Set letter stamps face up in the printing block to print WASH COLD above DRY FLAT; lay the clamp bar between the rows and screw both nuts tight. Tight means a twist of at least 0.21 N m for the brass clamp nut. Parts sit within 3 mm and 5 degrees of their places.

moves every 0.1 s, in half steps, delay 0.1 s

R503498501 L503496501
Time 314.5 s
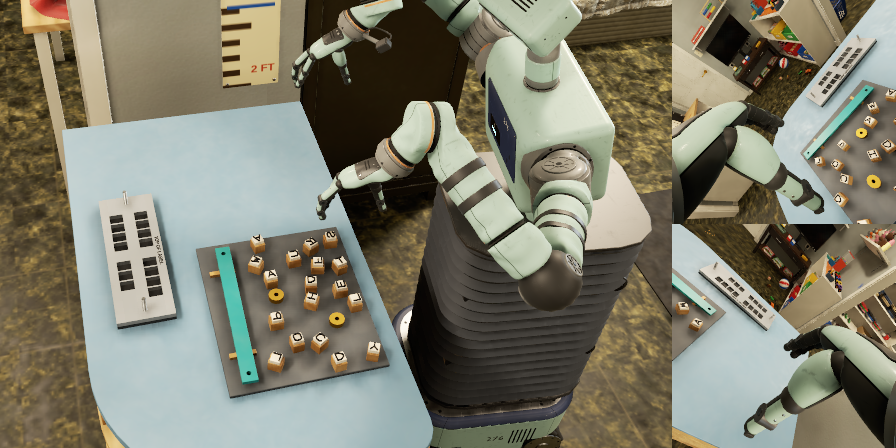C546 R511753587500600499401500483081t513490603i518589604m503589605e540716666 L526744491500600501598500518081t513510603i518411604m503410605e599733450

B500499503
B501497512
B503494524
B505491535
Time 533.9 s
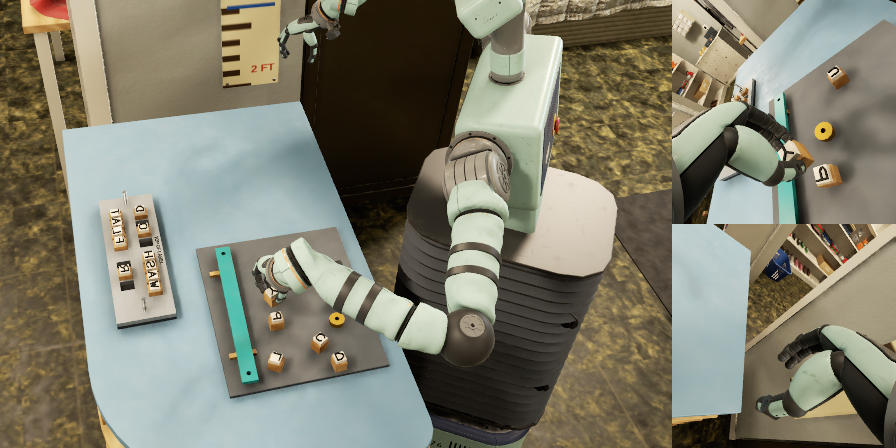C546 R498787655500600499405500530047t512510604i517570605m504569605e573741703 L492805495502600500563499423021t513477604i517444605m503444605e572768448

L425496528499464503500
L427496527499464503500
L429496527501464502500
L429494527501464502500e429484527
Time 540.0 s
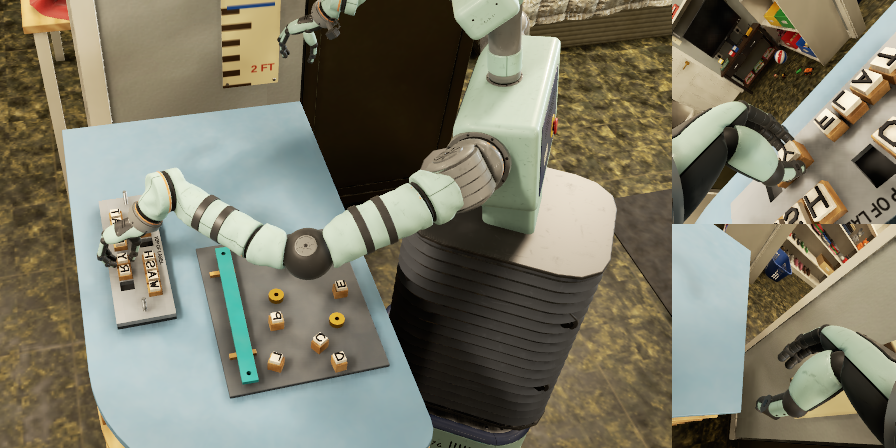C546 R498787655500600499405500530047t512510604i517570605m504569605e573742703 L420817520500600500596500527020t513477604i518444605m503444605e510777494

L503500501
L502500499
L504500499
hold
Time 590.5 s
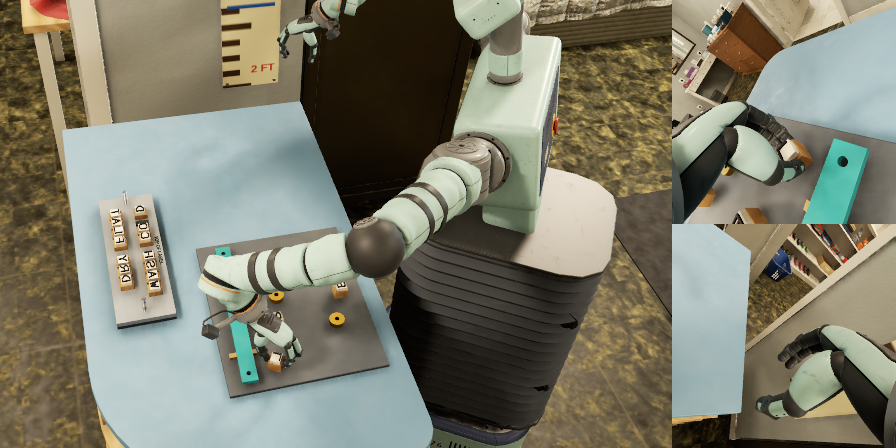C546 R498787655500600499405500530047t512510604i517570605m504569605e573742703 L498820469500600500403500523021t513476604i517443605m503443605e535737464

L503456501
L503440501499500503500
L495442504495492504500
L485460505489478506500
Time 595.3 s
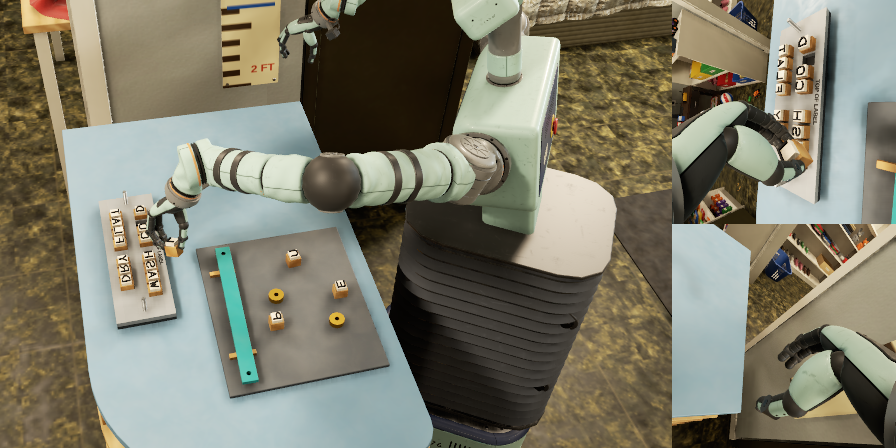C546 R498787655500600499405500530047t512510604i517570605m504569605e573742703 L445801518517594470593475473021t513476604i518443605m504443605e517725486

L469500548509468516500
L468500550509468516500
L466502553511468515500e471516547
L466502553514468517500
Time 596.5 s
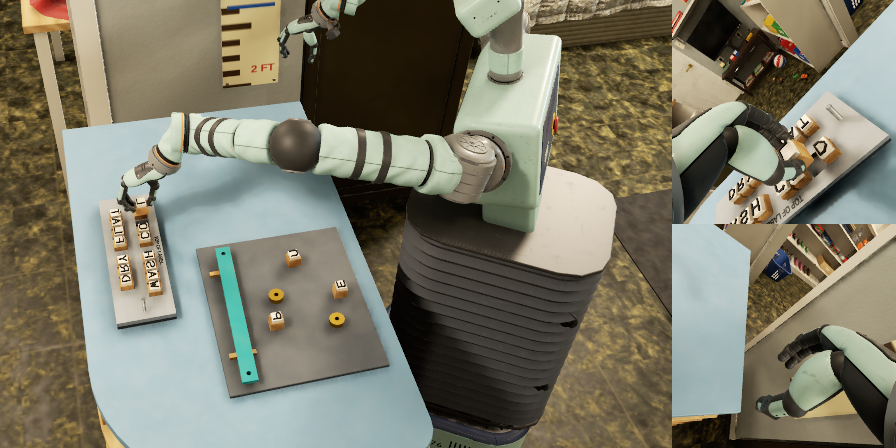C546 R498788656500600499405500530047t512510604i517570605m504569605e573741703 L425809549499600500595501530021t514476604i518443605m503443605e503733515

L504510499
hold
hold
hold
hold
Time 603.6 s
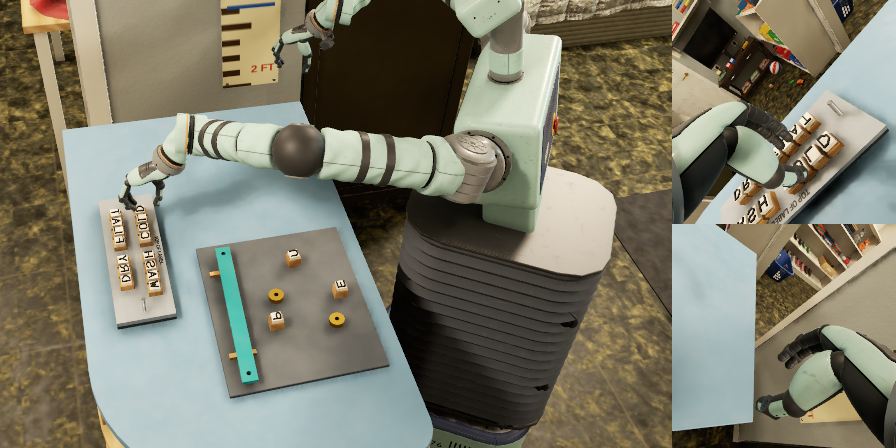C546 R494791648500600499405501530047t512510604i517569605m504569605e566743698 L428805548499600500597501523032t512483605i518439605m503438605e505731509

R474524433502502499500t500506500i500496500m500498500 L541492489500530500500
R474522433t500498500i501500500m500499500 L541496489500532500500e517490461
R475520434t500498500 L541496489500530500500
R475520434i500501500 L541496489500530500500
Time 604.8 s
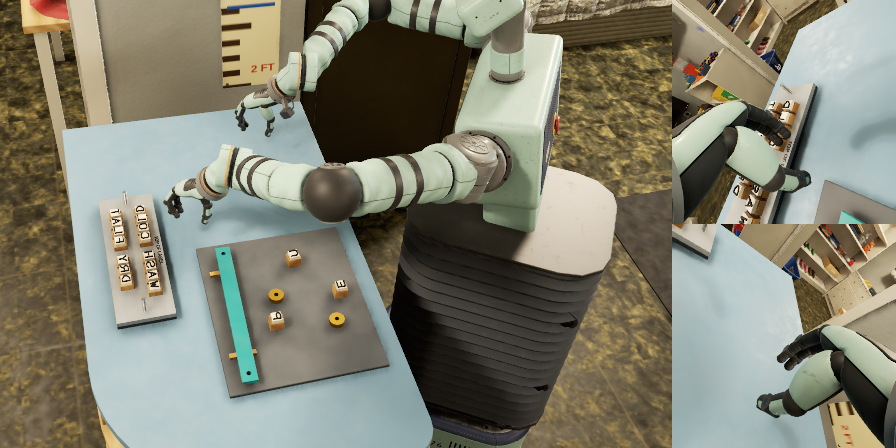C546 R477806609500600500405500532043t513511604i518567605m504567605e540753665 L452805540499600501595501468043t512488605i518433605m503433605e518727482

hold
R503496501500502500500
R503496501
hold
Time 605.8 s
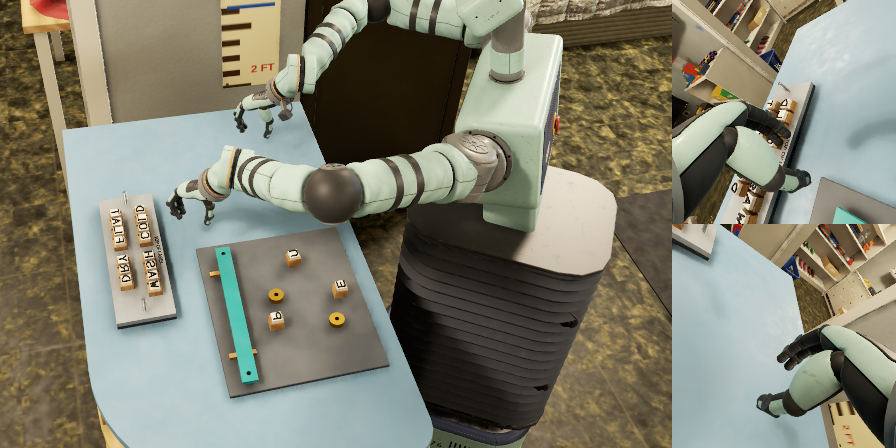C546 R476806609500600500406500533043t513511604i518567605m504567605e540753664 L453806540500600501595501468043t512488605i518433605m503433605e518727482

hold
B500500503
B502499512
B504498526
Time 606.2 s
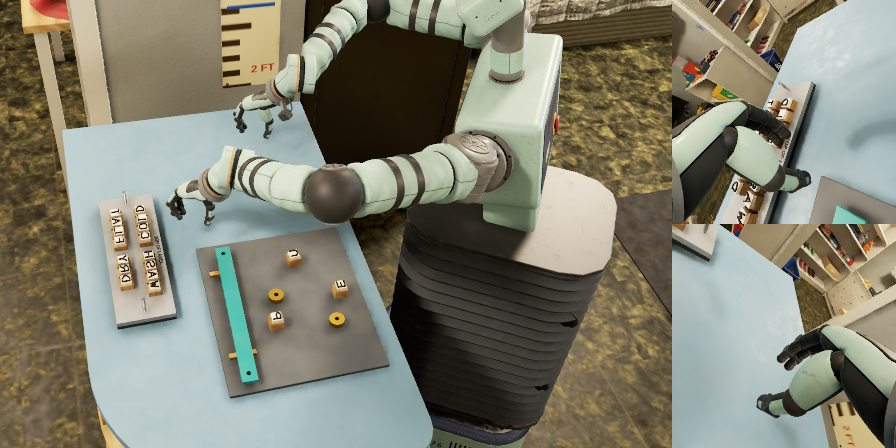C546 R476806608500600500405500532043t513511604i518567605m504567605e539753664 L453806539500600501595501469043t512488605i518433605m503433605e519727482

B506497539
B508497549
B510497559
B511496566
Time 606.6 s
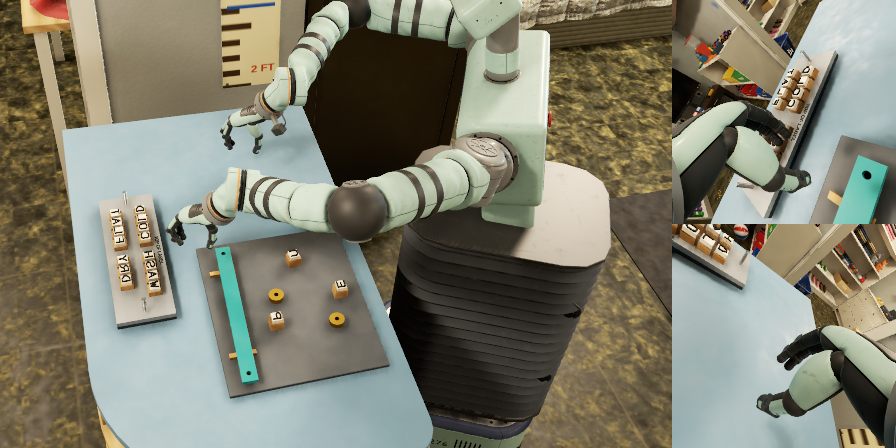C546 R470806591500600500402500520043t513511604i518567605m504567605e528753657 L456806520500600501598501481043t512488605i518433605m503433605e527727474

B511496571
B511496573
B511495572
B511496569
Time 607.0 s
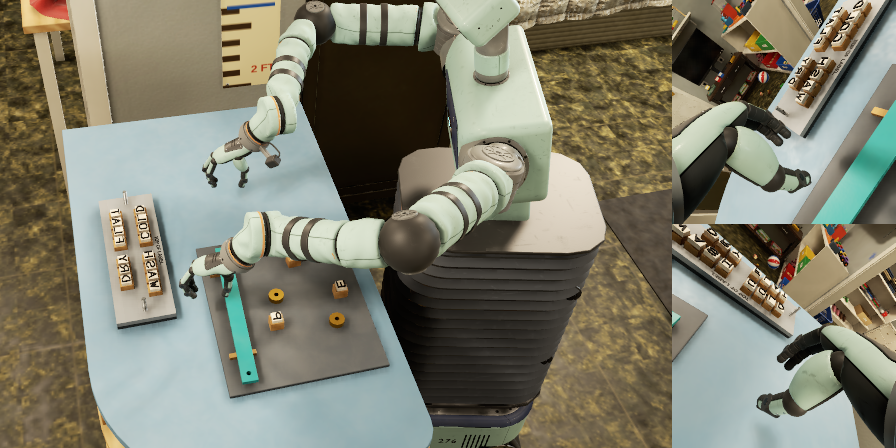C546 R466806562500600500400500498043t513511604i518567605m504567605e508753639 L468806490499600501600501504043t512488605i518433605m503433605e547727460

B510496563
B509496554
B507497544
B505498533
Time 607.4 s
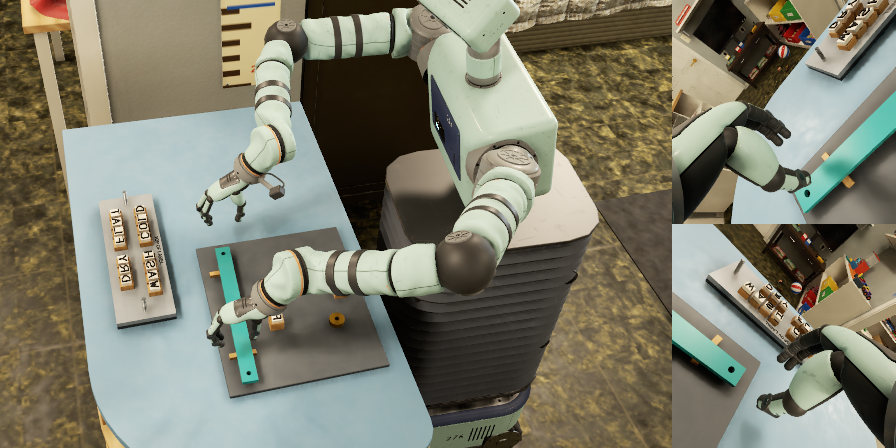C546 R467806538500600500402500479043t513511604i518567605m504567605e493753620 L482806467499600501598501522043t512488605i518433605m503433605e567727452

B503499520
R503496503
hold
hold
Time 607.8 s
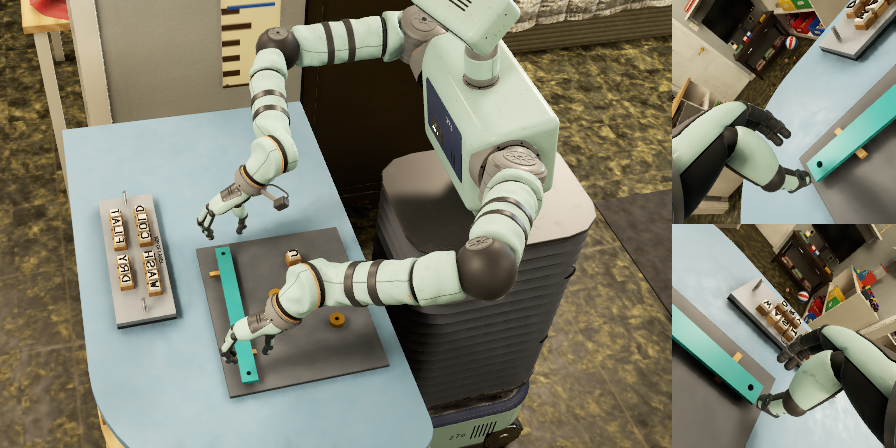C546 R468806531500600500403500474043t513511604i518567605m504567605e489753612 L487806461499600501596501527043t512488605i518433605m503433605e574727450

hold
hold
R501504502e495514497 L503504501e496514499
R499512503 L503512501
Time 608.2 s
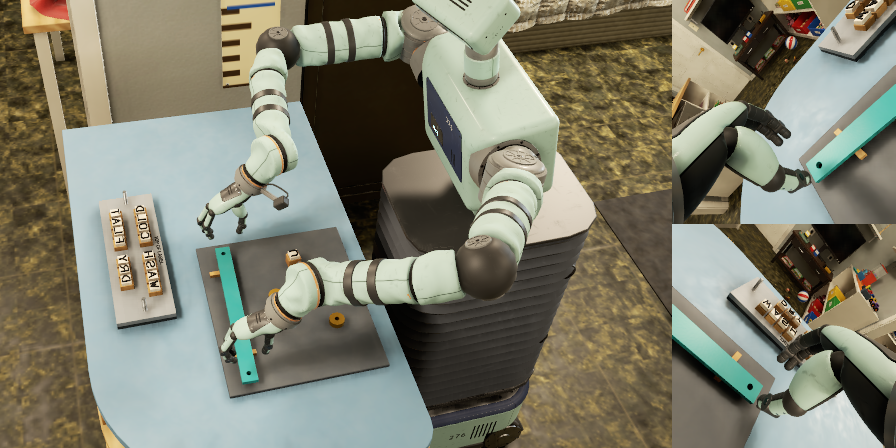C546 R468806531500600500403500475043t513511604i518567605m504567605e490753612 L487806461499600501596501527043t512488605i518433605m503433605e574727450

R498520501 L500520500
R498524501 L500522500
R501534502 L503532503499502498500
R499536503 L503536503
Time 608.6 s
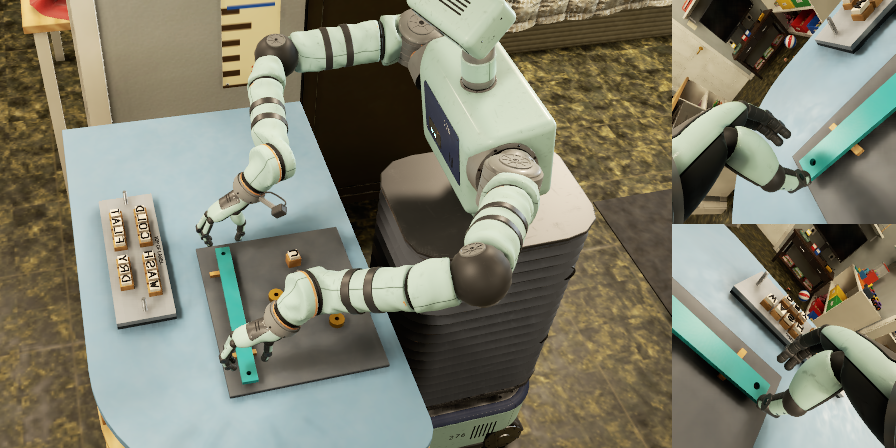C546 R468812531500600500403500475043t513511604i518567605m504567605e489757612 L487812461499600501596500526043t512488605i518433605m503433605e573731449

R499536503 L503536501
R501532502 L501530504
R501524504 L501522504
R501516504498500501500 L503514503
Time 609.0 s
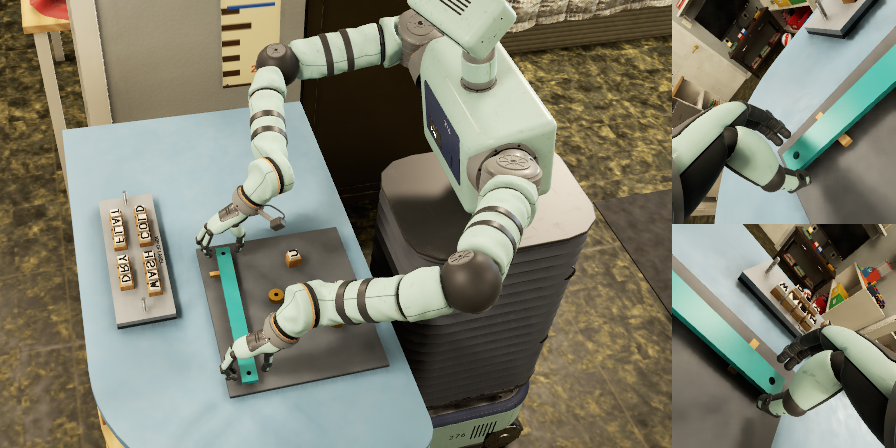C546 R467820531500600500403500475043t513511604i518567605m504567605e490762611 L487820461500600501597500526043t512488605i518433605m503433605e570735449

R501506504
hold
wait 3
L501498502
R503496501
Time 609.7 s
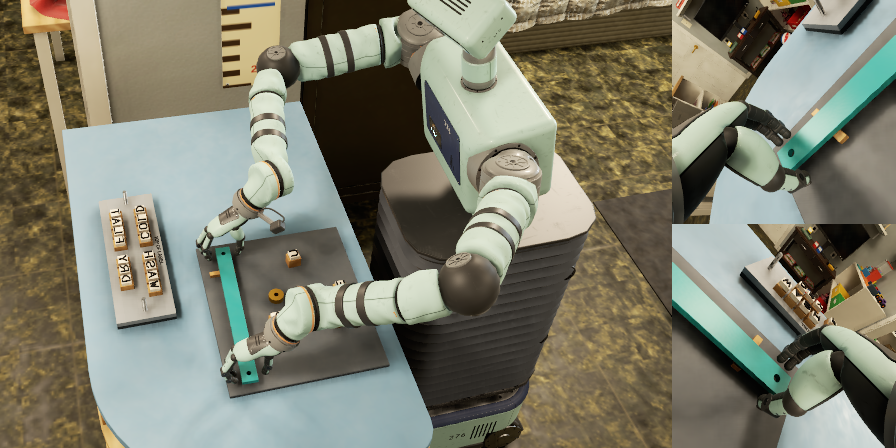C546 R467822531500600499403500475043t513511604i518567605m504567605e490764612 L487821461500600501597500526043t512488605i518433605m503433605e569736449

L503496501
hold
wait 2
Rt500505500i500495500m500495500 Lt501494500i500505500m500505500
hold
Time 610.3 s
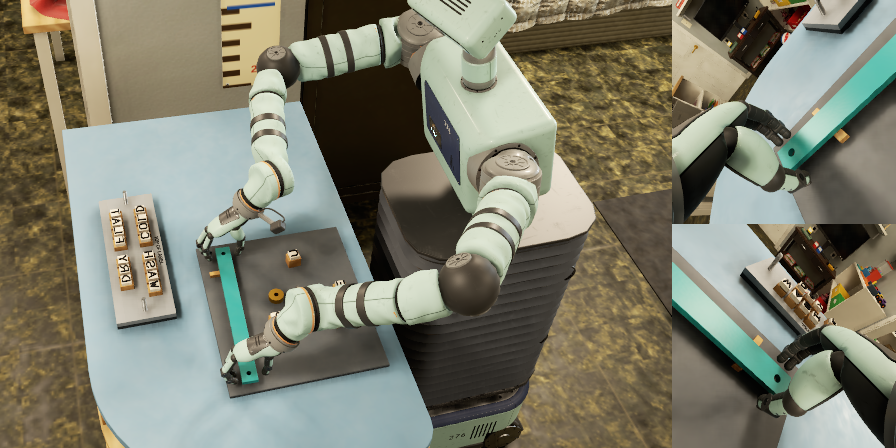C546 R467822531500600499403500475043t513511604i518567605m504567605e490764612 L487821461500600501597500526043t512488605i518433605m503433605e569736449

Rt500505500i500495500m500495500 Lt500494500
Rt500505500i500494500m500495500 Lt500495500i500504500m500505500
Rt500504500i500494500m500495500 Lt500495500i500504500m500505500
Rt500504500i500494500m500495500 Lt500495500i500504500
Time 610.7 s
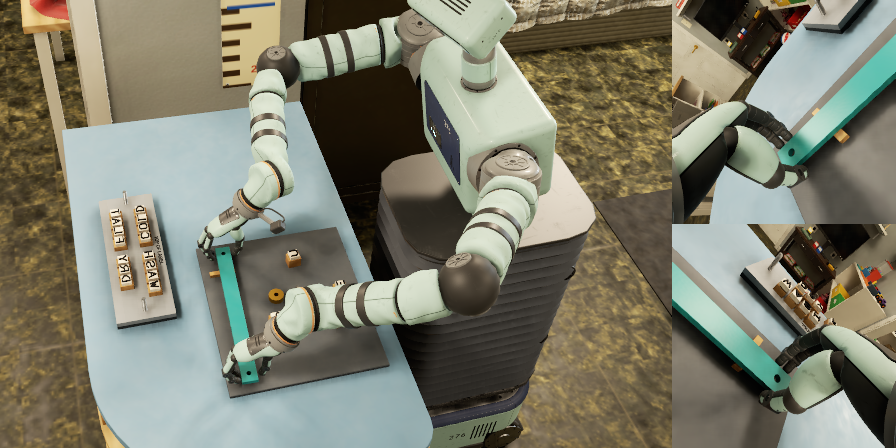C546 R467822531500600499403500475032t513516604i518561605m504561605e490764612 L487821461500600501597500526032t513482605i518438605m503438605e569736449

Rt500504500i500494500m500495500 Lt500495500i500504500m500505500
Rt500501500i500498500m500499500 Lt500499499i499500500m500501500
Rt501511498i500493498m500497499 Lt501489497i500506499m500503499
R501498502t502521493i500487495m500494497 Lt502479493i499512497m500506498
Rt503528490i499483493m500491496 Lt503473490i500516495m500509497
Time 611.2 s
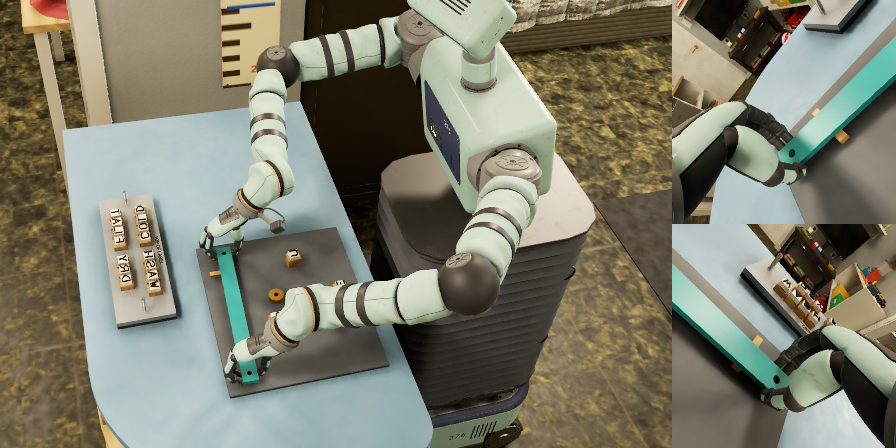C546 R467822531500600499403500475026t513518605i518557606m504557606e490764612 L487821461500600501597500526026t513480605i517441605m503441605e569736449

hold
Rt502527491i499482494m500490497 Li500517495m501510497
Lt502475491
hold
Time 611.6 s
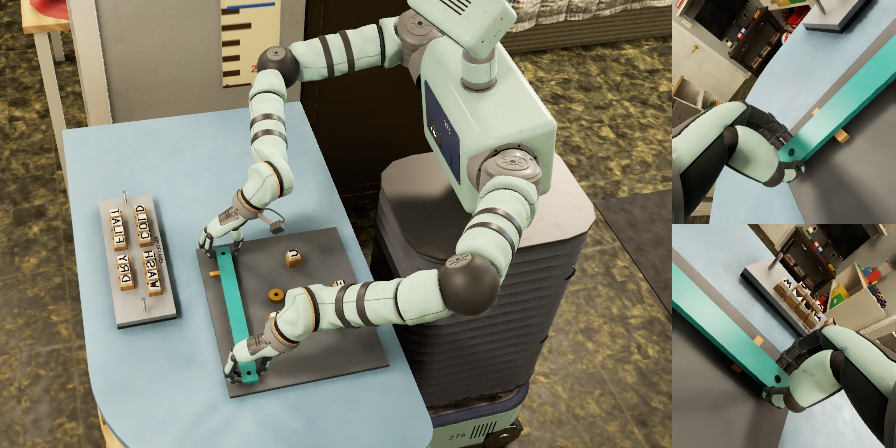C546 R467822531500600499403500475023t513520604i517556605m503556605e490764612 L487821461500600501597500526023t513477604i518442605m503441605e569736449

hold
R503484503 L501486502
R503472503 L501474502
R501458502 L501460504
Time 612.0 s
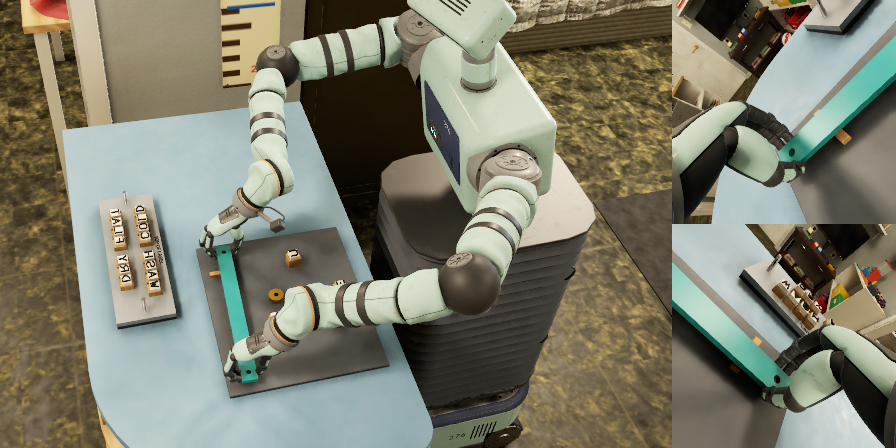C546 R467820531500600499403500475023t512520604i518556605m503556605e490763612 L487820461500600501597500526023t513478604i519442605m504442605e570736449

R499448504 L499448504
R482448516 L482446516e487474512
R462454527500498500500 L462450527500498500500
R446468536 L448464535
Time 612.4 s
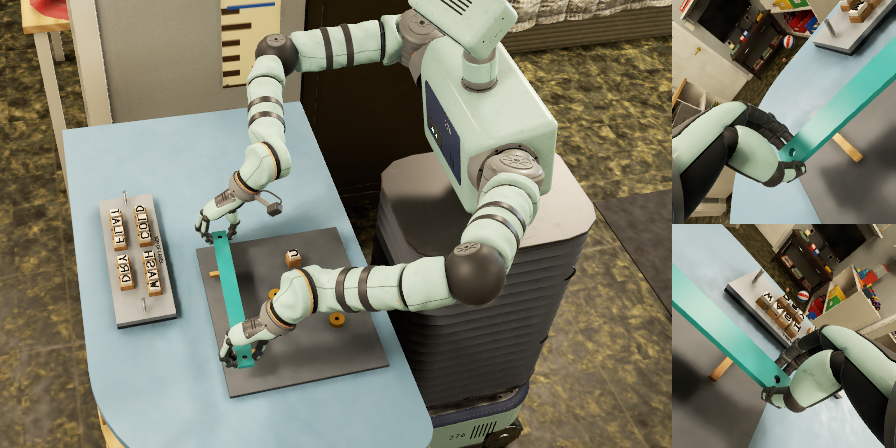C546 R464810533500600499403500474023t512520604i518556605m503556605e489758614 L484810462500600501597500526023t513478604i519442605m504442605e570731450

R439482540 L443480539
R436490541500498500500 L439490540
R436494541 L439494540498498501500
R437494541 L439496540
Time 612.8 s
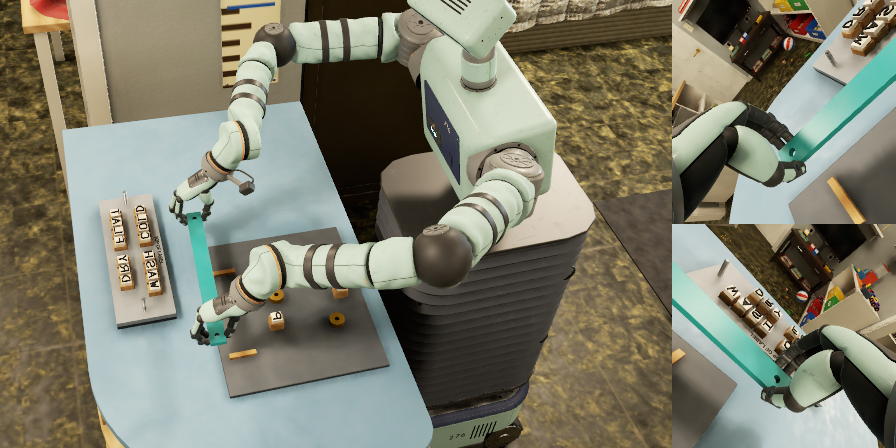C546 R452807540501600499404500473023t513520604i518556605m503556605e488757621 L472807470501600501596499527023t513478604i519442605m504442605e559730456

R437492541 L441496540
R436494541499498503500 L442496542501498502500e441514546
R436496541e499502509 L442496542
R437498539500498500500 L441496540
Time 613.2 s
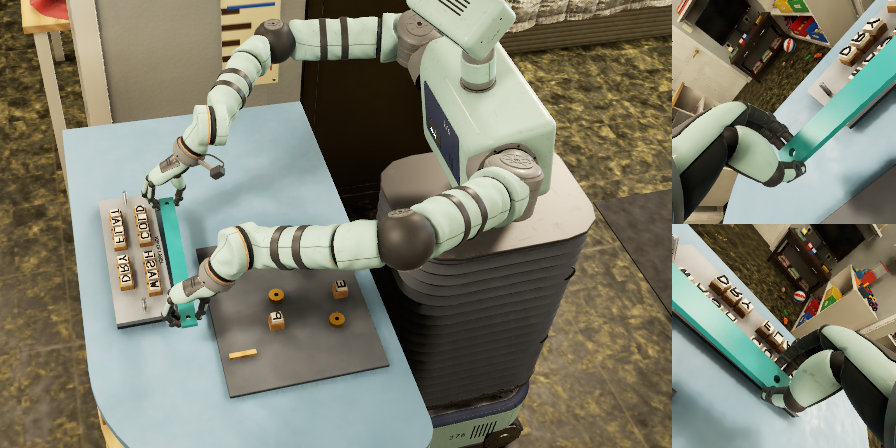C546 R435807550500600499404500472023t513520604i518556605m503556605e487758626 L456807480501600501596499528023t513478604i519442605m504442605e546732465

R440494536 L441494540499498503500
R443498537 L441496540t503474490m500510496
R440496536 L441494538
R447500532499498503500 L450498535
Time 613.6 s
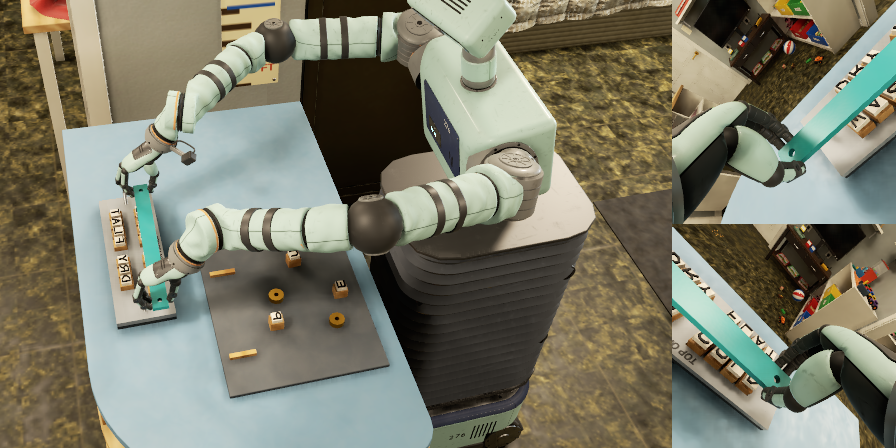C546 R421807558501600499404501471023t513520604i518556605m503556605e487758627 L442806488501600501596499529023t513478604i519442605m504442605e535737477

R460506525 L465504528499498503500
R480512515 L482512516
R495514506 L495516506
R504508499 L502510499
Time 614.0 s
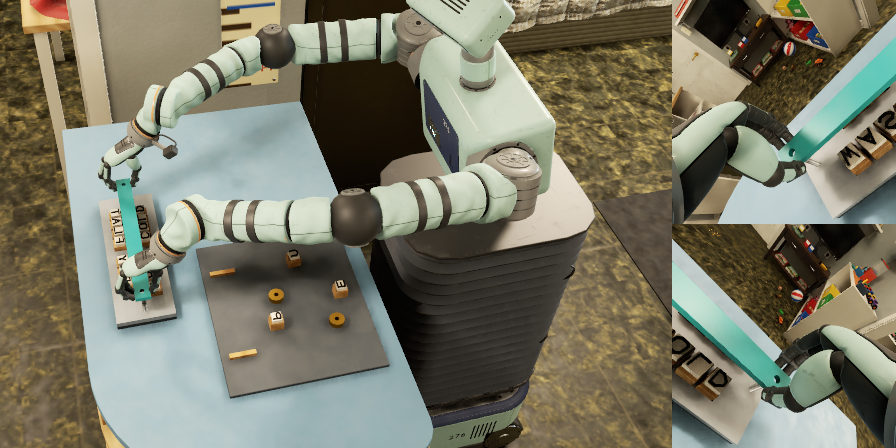C546 R413809563500600499405500470023t513520604i518556605m503556605e487760624 L435809493500600500595500530023t513478604i519442605m504442605e529743486

R506500498
hold
L505496503
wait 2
L506496500
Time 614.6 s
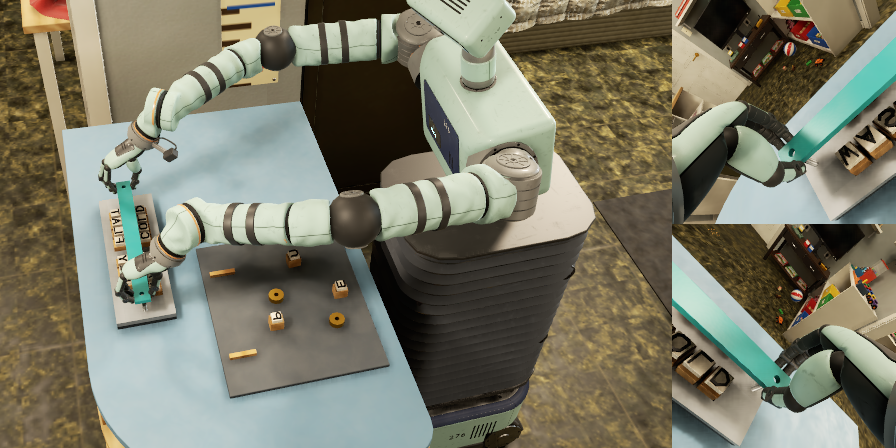C546 R413810562500600499404500470023t513520604i518556605m503556605e488761624 L435810493500600500595500530023t513478604i519442605m504442605e528745487

R506494498
L506494500
R506496500
hold
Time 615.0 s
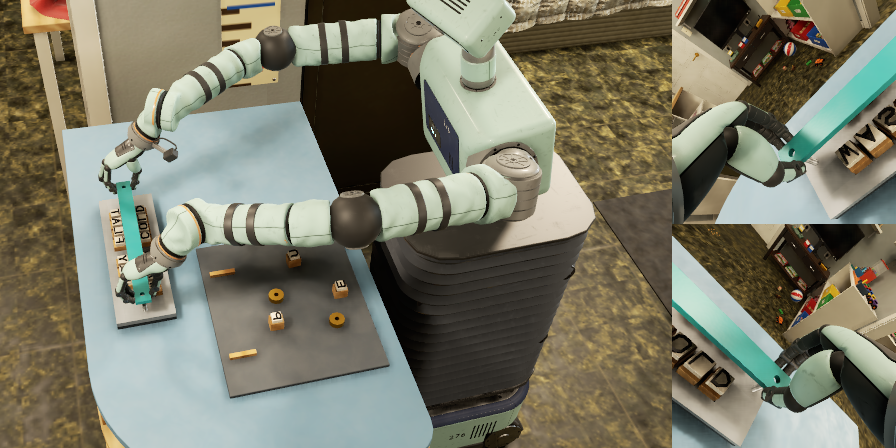C546 R413810562500600499404500470023t512520604i518556605m503556605e488761624 L435810493500600500595500530023t513478604i519442605m504442605e528744486

hold
R504496501 L505498503
R505498503 L505502503t504474491
R505500503 L503504503
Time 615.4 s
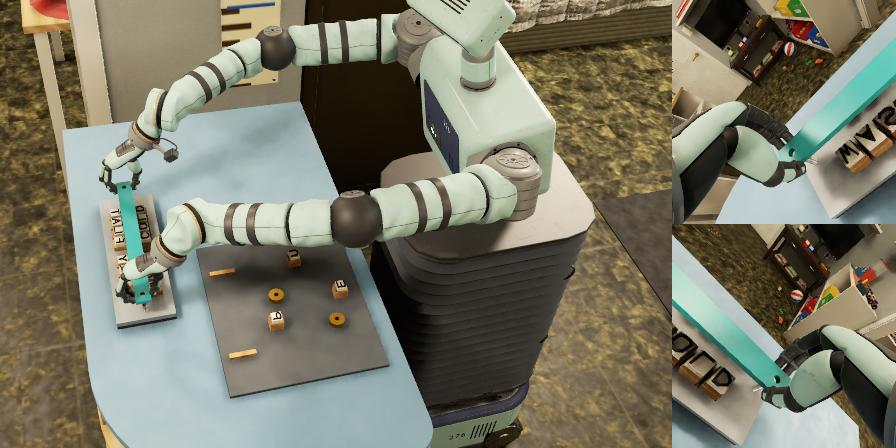C546 R413811562500600499404500470023t512520604i518556605m503556605e488761624 L435810493500600500595500530023t513478604i519442605m504442605e528744486

R505502503 L503504503
hold
hold
hold
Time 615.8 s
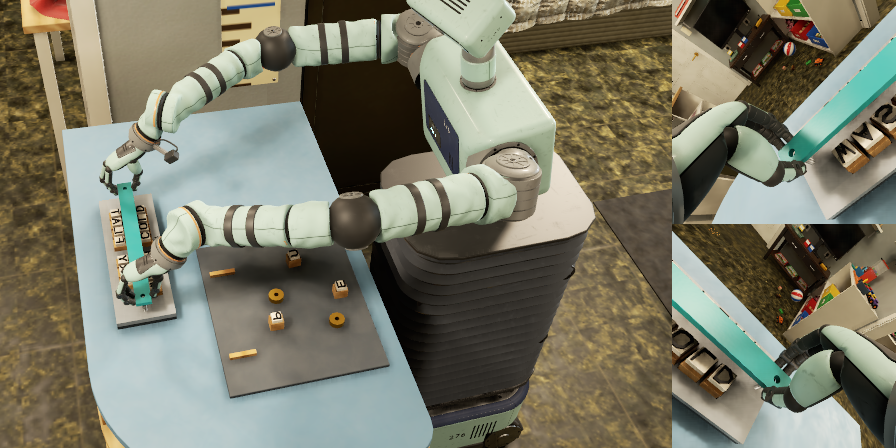C546 R413812563500600499404500470023t512520604i518556605m503556605e488761624 L435811493500600500595500530023t513478604i519443605m504442605e528745486

hold
R502496499
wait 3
L504496501
L506496500
